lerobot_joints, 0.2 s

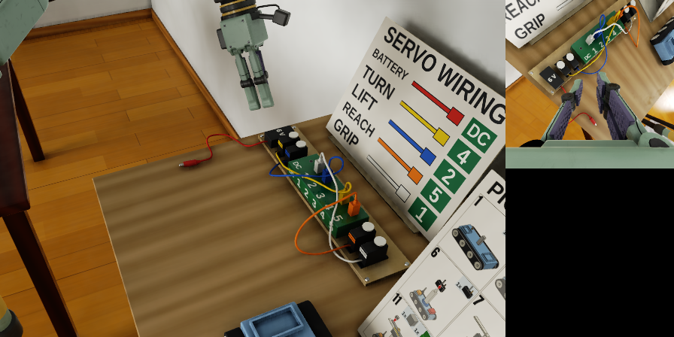R joints -31 97 81 105 64 75 -1, 627 -290 157, -18 -43 -88, -93 -22 30, 24. Torso joints 616. Base. Camera -51 -705 678, 63 41 -66, 54 -84 0
{"j1.pos": -30.7, "j2.pos": 97.1, "j3.pos": 80.6, "j4.pos": 105.2, "j5.pos": 63.6, "j6.pos": 75.0, "j7.pos": -1.1, "grip.pos": 20, "t1.pos": 615.8, "forward.pos": 0.0, "left.pos": 0.0, "turn_left.pos": 0.0}

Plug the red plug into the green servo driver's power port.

{"j1.pos": -30.7, "j2.pos": 105.2, "j3.pos": 83.4, "j4.pos": 108.7, "j5.pos": 61.4, "j6.pos": 79.8, "j7.pos": -16.3, "grip.pos": 20, "t1.pos": 615.7, "forward.pos": -0.1, "left.pos": -0.1, "turn_left.pos": 0.0}
